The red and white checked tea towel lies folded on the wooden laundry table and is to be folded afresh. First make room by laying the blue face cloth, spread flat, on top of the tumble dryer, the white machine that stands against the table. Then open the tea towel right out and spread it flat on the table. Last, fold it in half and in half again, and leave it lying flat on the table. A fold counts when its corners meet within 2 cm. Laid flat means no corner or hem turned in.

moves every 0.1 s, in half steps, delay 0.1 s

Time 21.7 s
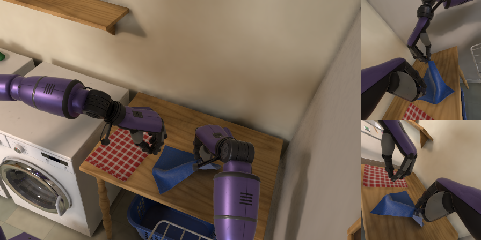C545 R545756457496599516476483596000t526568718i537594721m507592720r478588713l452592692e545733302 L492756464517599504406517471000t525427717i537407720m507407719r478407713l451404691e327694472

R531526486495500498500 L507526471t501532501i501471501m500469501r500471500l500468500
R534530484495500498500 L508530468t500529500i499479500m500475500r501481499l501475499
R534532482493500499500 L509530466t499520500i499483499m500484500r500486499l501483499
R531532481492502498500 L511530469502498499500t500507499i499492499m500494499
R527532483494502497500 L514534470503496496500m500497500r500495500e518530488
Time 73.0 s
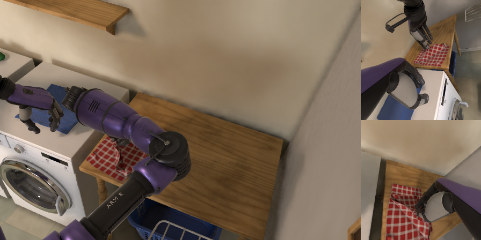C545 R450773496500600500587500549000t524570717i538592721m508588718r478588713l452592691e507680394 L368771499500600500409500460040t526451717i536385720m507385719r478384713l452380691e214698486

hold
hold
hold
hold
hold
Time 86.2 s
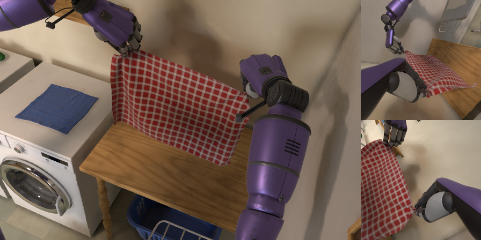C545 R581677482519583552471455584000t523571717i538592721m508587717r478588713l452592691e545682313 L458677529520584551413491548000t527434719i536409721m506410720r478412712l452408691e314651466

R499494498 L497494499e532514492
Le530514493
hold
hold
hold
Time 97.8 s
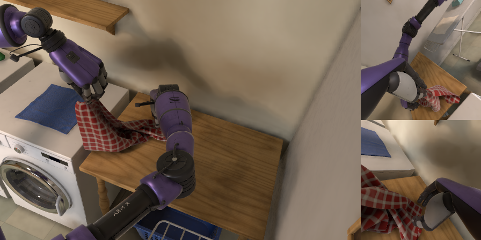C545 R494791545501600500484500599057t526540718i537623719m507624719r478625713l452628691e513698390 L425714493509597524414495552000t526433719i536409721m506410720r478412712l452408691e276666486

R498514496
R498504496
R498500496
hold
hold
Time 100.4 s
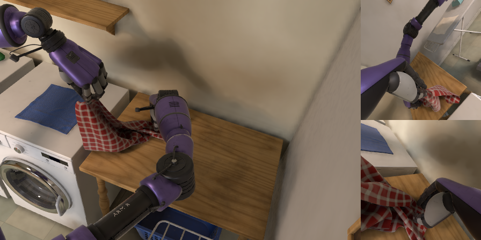C545 R494797544500600499484501599033t526551718i537609719m507610719r478607713l452613691e513701391 L424714493509597524414495551000t526433719i536409721m506410720r478412712l452408691e276666486

Rt500505500i500495500m500495500r500494500l500495500
Rt500505500i500495500m500495500r500494500l500495500
Rt500507500i500495500m500495500r500494500l500495500
Ri500494500m500495500r500494499l500495500
Rt500503500i500494500m500495500r500494499l500495500
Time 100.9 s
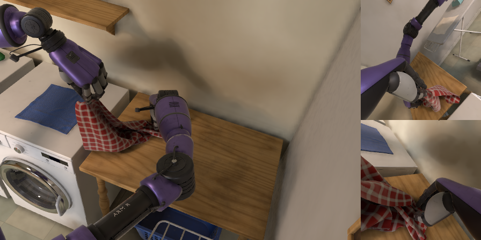C545 R494797544500600500484500599018t526557718i537602720m507602719r478597713l451605691e513701391 L425714493509597524414495551000t526433719i536409721m506410720r478412712l452408691e276666486

Ri500494500m500495500r500495500l501495500
Ri500494500m500495500r500496500l501495500
Ri500493500m500495500r500496500l500495500
R498506496t501501499i500493499m500494499l500495500
Ri500494499m500494499l500495500
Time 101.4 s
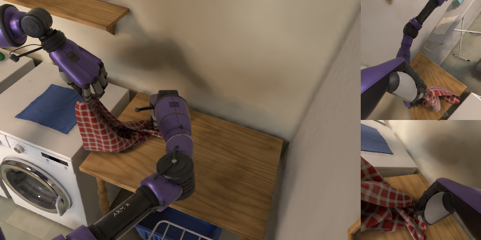C545 R494797545500600500484500599009t526559719i537594720m507595720r478590713l452597691e513701391 L424714493509597524414495551000t526433719i536409721m506410720r478412712l452408691e276666486

Rt501505499i500498499m500499500
Rt501514497i499495498m500499499
Rt502523494i499491496m501497498
Rt503528491i499486495m501494497
hold
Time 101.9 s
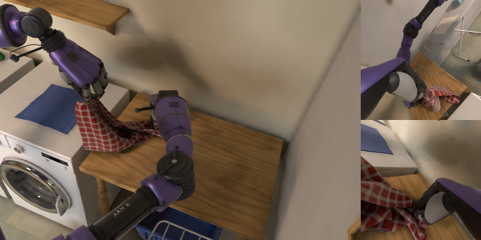C545 R494797545500600500484500599000t525565717i537589719m507591719r478588713l452591691e513701391 L425714493509597524414495551000t526433719i536409721m506410720r478412712l452408691e276666486

hold
Ri498485494
R499504494
R506478486
R516446475
R523420472e500478500
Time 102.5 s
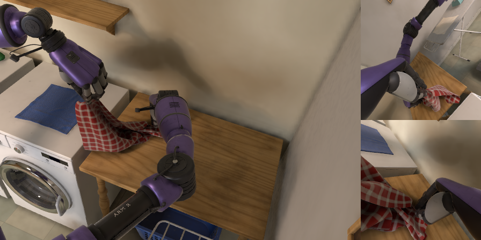C545 R494797544500600500484500599000t525568716i537589720m507590719r478588713l452591691e514700390 L425714493509597524414495551000t526433719i536409721m506410720r478412712l452408691e276666486

R522414473m500496498
R521418475
R521428475
R516454483496500500500i499488495r500504500l500502500
R504478491i499490495l500504500
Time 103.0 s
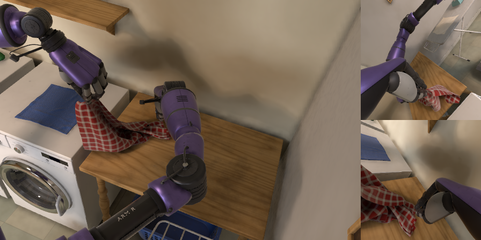C545 R501776537500600502484499599000t524572715i537588719m507588717r478588713l452591691e521690381 L425714493509597524414495551000t526433719i536409721m506410720r478412712l452408691e275666486

hold
Rt504514496i498491496m500498499
Rt503506498i499494497m500499500
Rt502499500i500498499m500501501
Rt501493502i500501500m500502501
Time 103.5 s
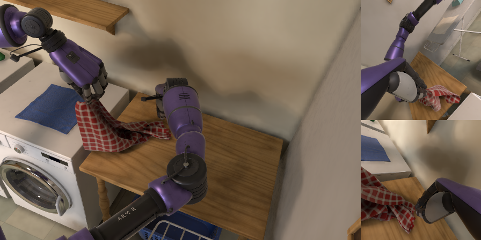C545 R501773536500600500484500599000t525574715i537590719m507588718r478592713l452595691e520689381 L425714493509597524414495551000t526433719i536409721m506410720r478412712l452408691e275666486

Ri500501500
Rt501495501
Rt501505498i500496499m500499499
Rt502512496i499493498m500497499
R497500499t501504498i500501499m500504500r500506501l499506501
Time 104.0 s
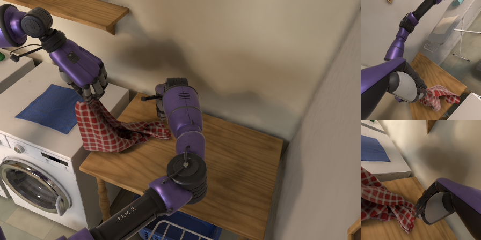C545 R501773536500600500484500599000t526567716i537591719m507590719r478592713l452595691e520689381 L425714493509597524414495551000t526433719i536409721m506410720r478412712l452408691e275666486

R496502505502502499500t500484502i500510500m500521502r500517501l499517501
R494506510503502501500t500471503i502528502m500530503r500523500l500526500
R492508515503502501500t500470502i500530501m500521500r500526500l501518500
R492510518504502500500m500515499r500517499l502513499
R491512521506502499500t500494500i499510499m500509499r500509500l500509499
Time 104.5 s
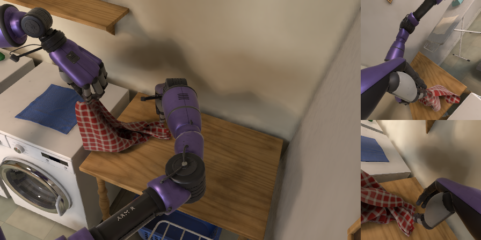C545 R500775539499600501485499599045t526544718i538615720m507616720r478617713l452620692e519691383 L425714493509597524414495551000t526433719i536409721m506410720r478412712l452408691e275666486

R492512520506504499500e470522541
R492512518r500501500 Le514514501
R490512519506504499500l500501500
R492508523
R492514518506502499500
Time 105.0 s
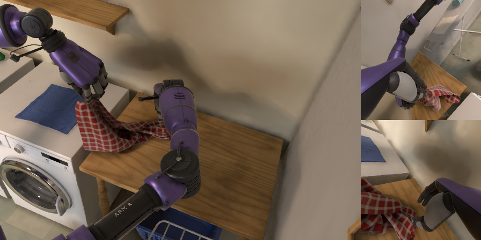C545 R498779546499600504488496599061t526538718i537625719m507625719r478626713l452629691e516692387 L425714494509597524414495551000t526433719i536409721m506410720r478412712l452408691e275665486

R491516521506504499500
R492514520506504499500
R490508519506502499500
R490510519506502499500
R490514519506504499500
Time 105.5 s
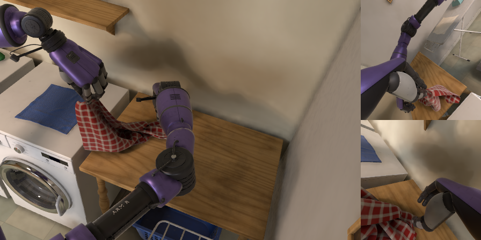C545 R496783553499600508490492599061t526538718i537625719m507625719r478626713l452629691e512695392 L425714493509597524414495551000t526433719i536409721m506410720r478412712l452408691e275665486

R492516518506504499500
R492514515
R494518510504502500500
R496524505
R497528499
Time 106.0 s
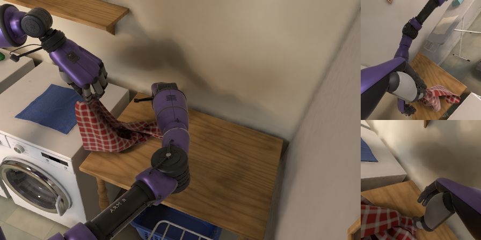C545 R495788559499599510493490599061t526538718i537625719m507625719r478626713l452629691e508699396 L424714493509597524414495551000t526433719i536409721m506410720r478412712l452408691e275665486

R498526496
R498522496
R498518496
R498512496
R498506496
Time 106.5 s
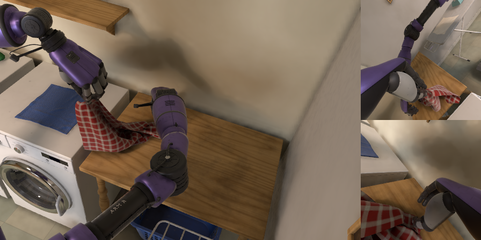C545 R494796559499599511493489599061t526538718i537625719m507625719r478626713l452629691e508704396 L425714493509597524414495551000t526433719i536409721m506410720r478412712l452408691e275665486

hold
hold
hold
hold
L499498498
hold
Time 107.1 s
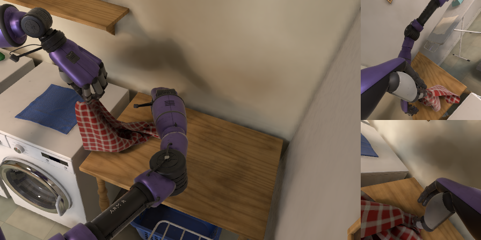C545 R494796559499599511493489599061t526539717i537625719m507625719r478626713l452629691e508704397 L424714493509597524414495551000t526433719i536409721m506410720r478412712l452408691e275665486

hold
R504506495t500500501 L499500498
R512506496 L502502499
R526504498 L504506500
R535504497e475536522 L504508500
R541504496e474536523 L504510500
R543504495t498498500e473540521 L504510500
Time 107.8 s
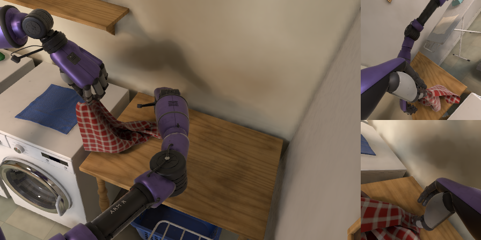C545 R499796559499599511493489599059t528540718i537625719m507625719r478626713l452629691e507705397 L425716494509597524414495552000t526433719i536409721m506410720r478412712l452408691e276666486

R546504489504498498500t497498500e479544520 L507512501
R549504481504496498500t497497500e484542513 L508516502
R554502474502494499500e485542510 L511518503
R558502469502492499500t497496500e486544512 L514518504
R554504465503490501500t498497500e488542511 L514522504
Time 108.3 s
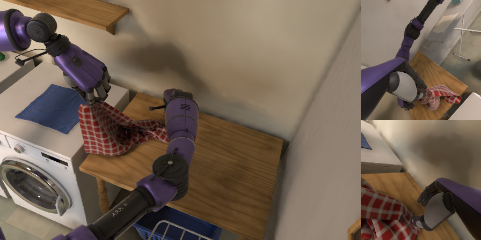C545 R513796557499599511490489599060t526539718i537625719m507625719r478626713l452629691e510709394 L427720495509597524414495552000t526433719i536409721m506410720r478412712l452408691e278668486

R553502463502490499500 L513520502
R551502459500490500500 L512516501
R544504454498488501500 L509514500
R539504445498486501500 L507512501
R533504439500486500500t499496500 L506512499501500497500
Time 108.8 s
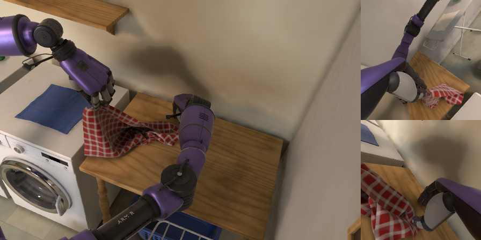C545 R526796548498599512479488597060t525539717i537625719m507625719r478626713l452629691e516713388 L431726496509597524414495552000t526433719i536409721m506410720r478412712l452408691e281671487

R532504437500486500500 L506510499
R532504437499486503500 L505508497
R532504437497484504500t500496501e491522505 L506508499
R532504436496484502500t500496501e491516509 L505510497
R527504436496484502500t500495501e491520509 L503510496
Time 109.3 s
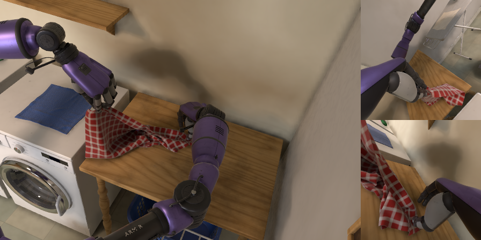C545 R535796532497599513466487593059t525540717i537625719m507625719r478626713l452629691e526716374 L433729496510597524414496552000t526433719i536409721m506410720r478412712l452408691e282673487

R523504436496484505500e488522511 L503510496
R518506436495484503500t501495501 L502510495
R515506435496486502500t501495501 L503510494
R513506434496484502500 L501510493
R513506434497484504500t501495501 L501510493
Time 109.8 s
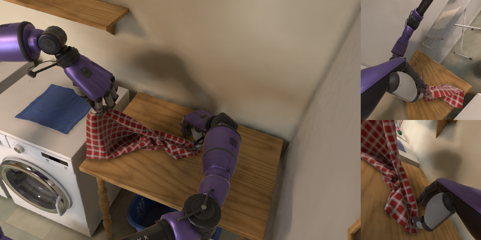C545 R540796516496599512452487587060t525539717i537625719m507625719r478626713l452629691e533717363 L434732496510597524414496552000t526433719i536409721m506410720r478412712l452408691e283675487

R513506439496486505500 L502510495e516516500
R511506444496486505500t501495501 L502508495
R509506457496488505500 L500504496
R505506470 L500504496
R502506483496496502500
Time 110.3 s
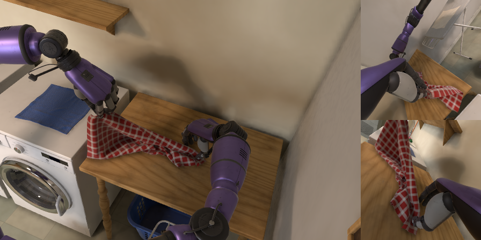C545 R543796501494599511441487580061t526538718i537625719m507625719r478626713l452629691e537719353 L435735495510597524414496552000t526433719i536409721m506410720r478412712l452408691e283675487

hold
hold
hold
hold
hold
